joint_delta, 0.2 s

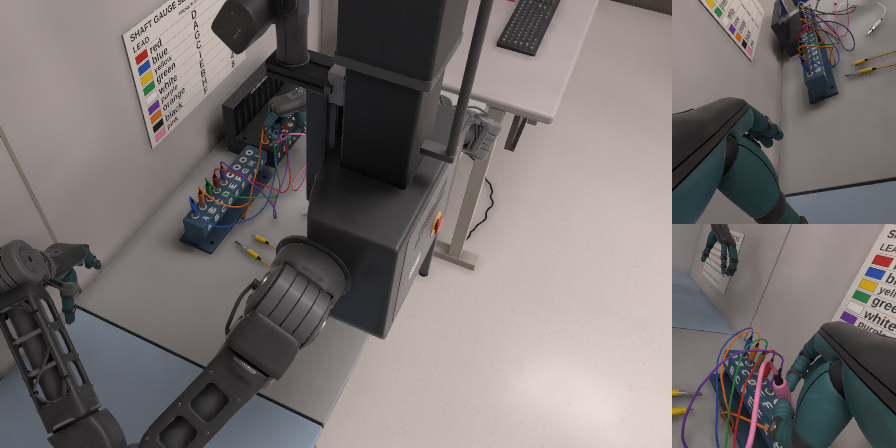R joints -33 45 35 138 98 -62 -29, 355 -267 181, 14 42 -90, 66 63 40, 2, tips 18 34 106, 18 57 108, 7 44 63, -10 43 56. L joints 26 60 -9 117 95 -89 -33, 444 287 226, 0 0 -100, -34 94 0, 96, tips 15 12 123, 21 -106 124, 4 -106 125, -13 -107 122. Torso joints 381. Base. Camera -211 666 1148, 26 -60 -76, -90 -43 3

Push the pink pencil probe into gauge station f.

R519529474509463535638498t501507496i501493496m500500500r500499501
